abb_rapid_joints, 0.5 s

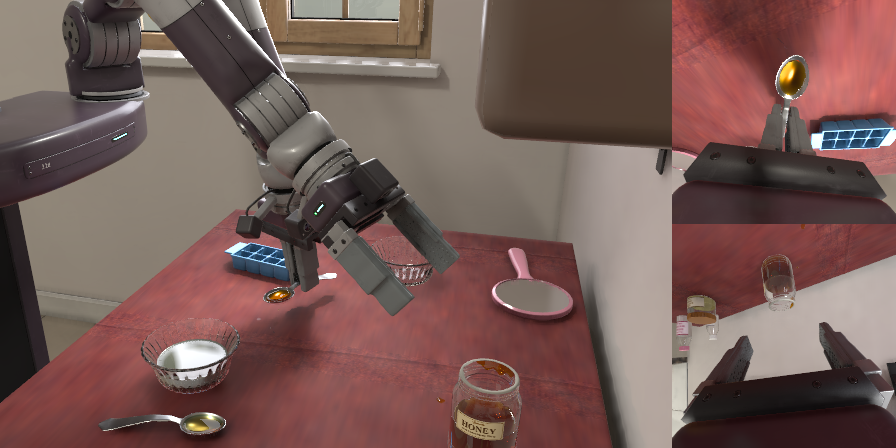R joints -3 28 49 63 61 -19 -46, 666 -218 179, 75 -24 -62, 31 95 0, 94. L joints -30 54 12 83 -19 33 107, 475 -2 46, 7 16 -98, -88 48 1, 11. Torso joints 685. Camera 730 -759 448, -25 90 -37, 96 27 0
T_ROB_R: MoveAbsJ [-3.4,27.5,49.4,62.8,60.6,-19.2,-45.9], vmax, fine, tool0;
T_ROB_R: g_MoveTo 94.0;
T_ROB_L: MoveAbsJ [-29.6,54.3,12.2,82.9,-18.7,32.6,107.0], vmax, fine, tool0;
T_ROB_L: g_MoveTo 10.8;
Set_torso [685.1];

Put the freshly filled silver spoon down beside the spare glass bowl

T_ROB_L: MoveAbsJ [-25.4,59.1,8.6,76.4,-16.5,32.4,76.1], vmax, fine, tool0;
T_ROB_L: g_MoveTo 0.0;
